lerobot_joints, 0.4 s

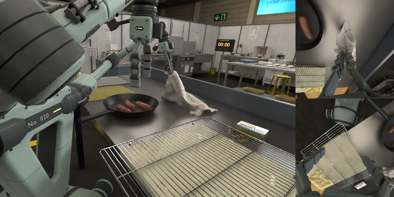R joints 126 8 -73 79 -56 115 -96, 404 52 1160, 0 0 -100, 0 100 0, 116. L joints -5 107 38 73 -77 109 155, 446 595 1114, 29 -3 -96, 32 95 7, 3. Torso joints 280. Camera 510 -400 1268, -18 93 -32, 98 20 5
{"right_j1.pos": 126.2, "right_j2.pos": 8.4, "right_j3.pos": -72.9, "right_j4.pos": 78.7, "right_j5.pos": -55.5, "right_j6.pos": 115.3, "right_j7.pos": -96.1, "right_grip.pos": 100, "left_j1.pos": -5.4, "left_j2.pos": 107.2, "left_j3.pos": 37.7, "left_j4.pos": 73.0, "left_j5.pos": -76.9, "left_j6.pos": 108.6, "left_j7.pos": 155.1, "left_grip.pos": 3, "t1.pos": 280.1}

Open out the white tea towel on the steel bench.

{"right_j1.pos": 126.2, "right_j2.pos": 8.5, "right_j3.pos": -73.0, "right_j4.pos": 78.9, "right_j5.pos": -55.6, "right_j6.pos": 115.1, "right_j7.pos": -96.0, "right_grip.pos": 100, "left_j1.pos": -2.5, "left_j2.pos": 107.6, "left_j3.pos": 36.1, "left_j4.pos": 72.6, "left_j5.pos": -76.3, "left_j6.pos": 108.7, "left_j7.pos": 153.5, "left_grip.pos": 5, "t1.pos": 281.0}
